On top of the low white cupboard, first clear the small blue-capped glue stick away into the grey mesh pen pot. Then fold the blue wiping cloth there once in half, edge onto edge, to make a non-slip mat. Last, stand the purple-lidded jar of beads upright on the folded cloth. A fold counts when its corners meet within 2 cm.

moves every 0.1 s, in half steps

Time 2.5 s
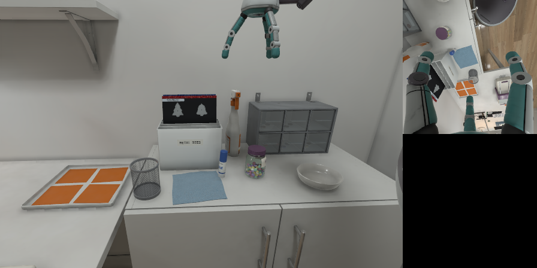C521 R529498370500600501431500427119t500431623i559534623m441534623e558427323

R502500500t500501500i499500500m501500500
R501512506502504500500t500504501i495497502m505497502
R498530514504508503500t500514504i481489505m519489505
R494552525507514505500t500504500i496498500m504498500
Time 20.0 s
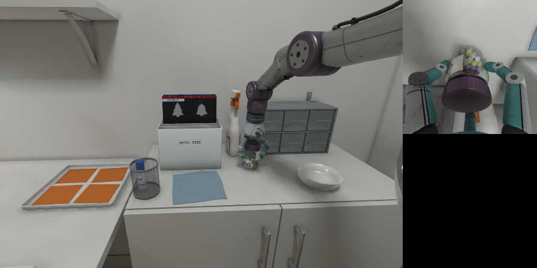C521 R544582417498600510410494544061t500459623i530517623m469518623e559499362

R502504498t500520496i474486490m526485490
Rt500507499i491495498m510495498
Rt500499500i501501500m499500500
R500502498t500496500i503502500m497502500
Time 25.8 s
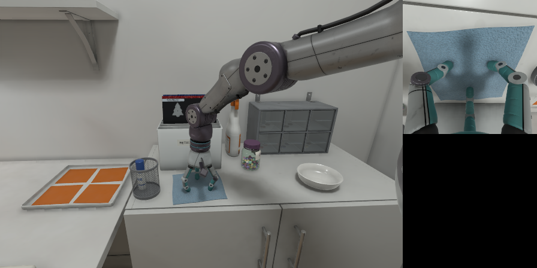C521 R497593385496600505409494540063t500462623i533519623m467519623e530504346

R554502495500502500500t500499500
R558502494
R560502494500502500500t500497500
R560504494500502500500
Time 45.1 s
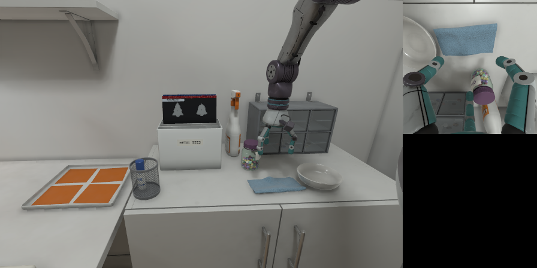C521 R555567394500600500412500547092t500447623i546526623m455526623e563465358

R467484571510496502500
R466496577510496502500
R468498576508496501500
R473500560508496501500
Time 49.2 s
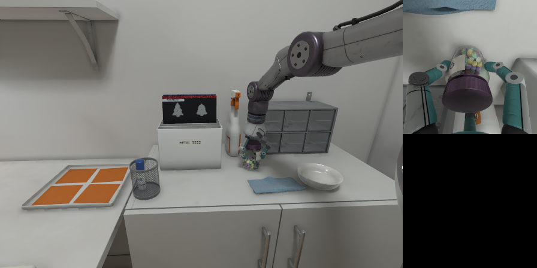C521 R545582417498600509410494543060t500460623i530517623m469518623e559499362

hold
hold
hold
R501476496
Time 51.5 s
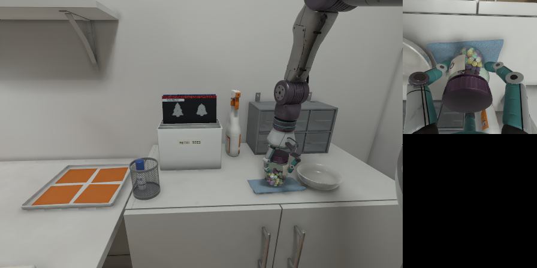C521 R556578386498600509411494545060t500460623i530517623m470518623e562469359

R502506500i472485488m528485488
R502510498i472485488m528485488
R500510498i472485488m528485488
R500510498i472485488m528485488
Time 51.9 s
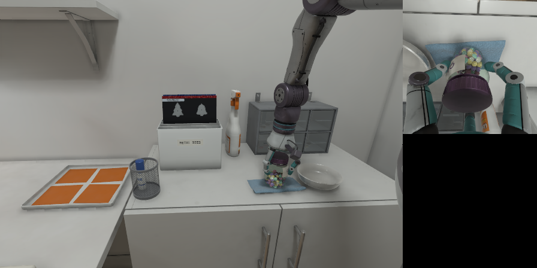C521 R556580386498600509411494545060t500460623i530517623m470518623e562471360

R500508498i472485488m528485488
R502508500502502500500i472485488m528485488
R502508500i472485488m528485488
R500498498500500500500i472485488m528486488
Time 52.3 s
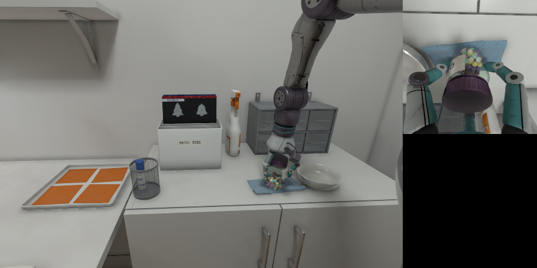C521 R556582386498599510411493546060t500460623i530517623m470518623e562472360

R500496498i472485488m528486488
Ri472485488m528486488
Ri472485488m528486488
Ri472485488m528486488
Ri472485488m528486488
R502500500t500518496i474487490m526487490
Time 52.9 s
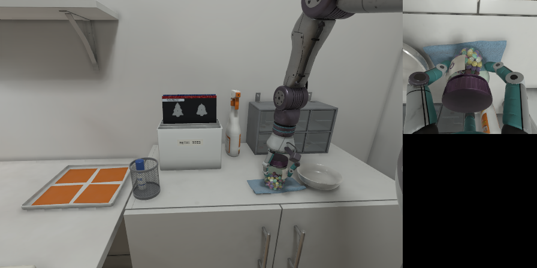C521 R556582386498600510411494545060t500460623i530517623m470518623e562472360

Rt500508499i488494497m512494497
Rt500499500i501500500m499500500
Rt500497500i502501500m498501500
Rt500496500i504502500m496502500
Rt500488500i514508500m487507500
Ri516509500m486508500
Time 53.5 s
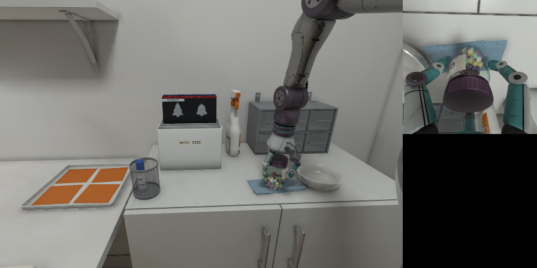C521 R556582386498600510411494545078t500451623i538522623m462522623e562472360

Rt500494500i511506500m490506500
hold
hold
Ri499500500
R500484498
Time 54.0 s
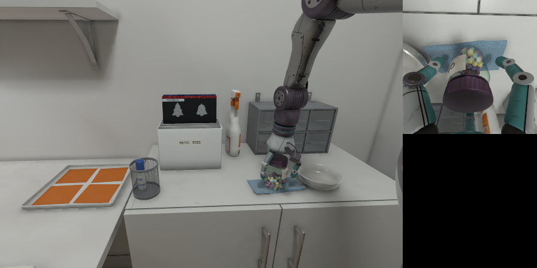C521 R556582386498600510411494545091t500448623i545526623m455526623e562472360

R500464498
R500442498
R502430498
R503424494
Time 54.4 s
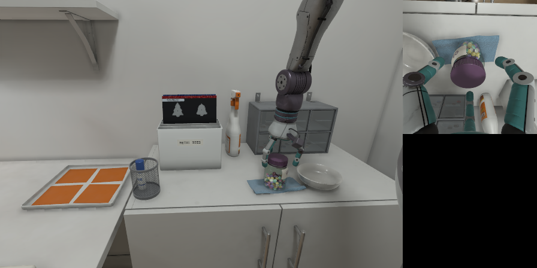C521 R556570386498599510411493545090t500448623i545526623m455526623e562463357

R504422490
R503422480
R505426470
R506436468
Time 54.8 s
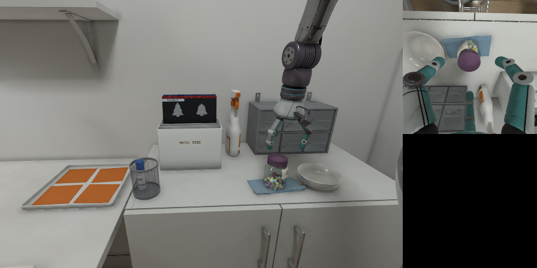C521 R556555382498599510411493545090t500448623i545526623m455526623e564449350

R505450472
R503470482
hold
hold
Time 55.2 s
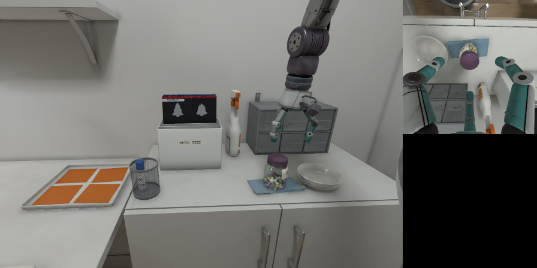C521 R557549378498599510411494545090t500448623i545526623m455526623e565443345

hold
hold
hold
hold
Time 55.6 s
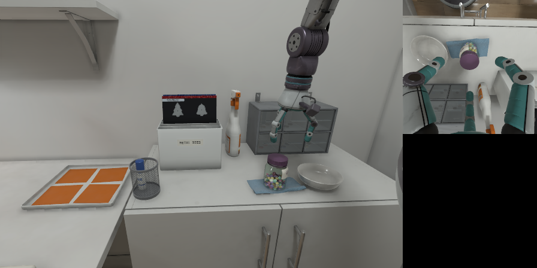C521 R557549379498600510411494545090t500448623i545526623m455526623e565443346

hold
hold
hold
hold
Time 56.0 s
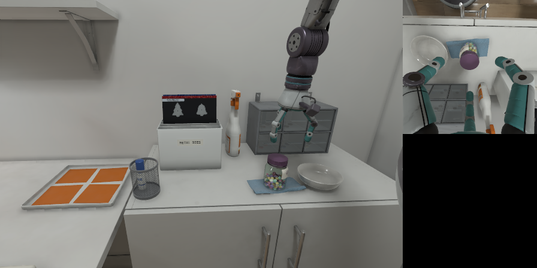C521 R557549379498600510411494545090t500448623i545526623m455526623e565443346

done
